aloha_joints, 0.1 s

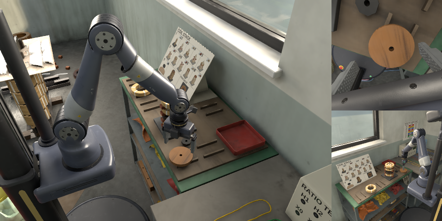R joints 16 34 103 0 43 -55, 434 -109 94, 0 0 -100, 63 -78 0, 110. Torso joints 531. Base. Camera 119 -799 881, 28 73 -62, 92 -39 -4
[0.285, 0.599, 1.791, 0.002, 0.746, -0.963, 1.00, 0.531, 0.000, 0.000, 0.000]

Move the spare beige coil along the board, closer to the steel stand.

[0.182, 0.486, 1.854, -0.001, 0.799, -0.987, 0.64, 0.531, 0.000, 0.000, 0.000]
